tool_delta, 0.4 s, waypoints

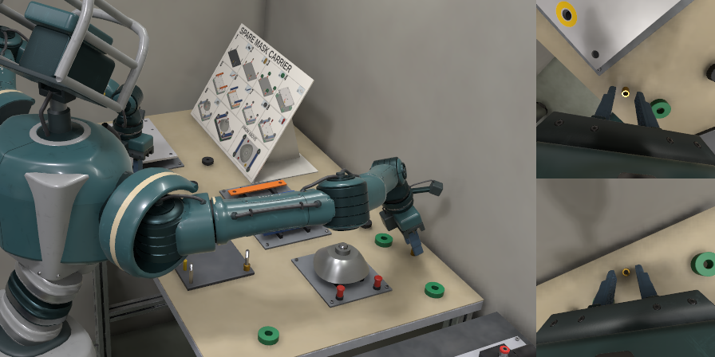R 385 972 1414, 41 90 11, 26 0 -97, 34. L -274 974 1635, 0 100 0, 91 0 -41, 34. Base. Camera 1002, 3 50 86, 100 -6 0

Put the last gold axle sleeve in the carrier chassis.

R500499512500500500500 L500500512 B500500500
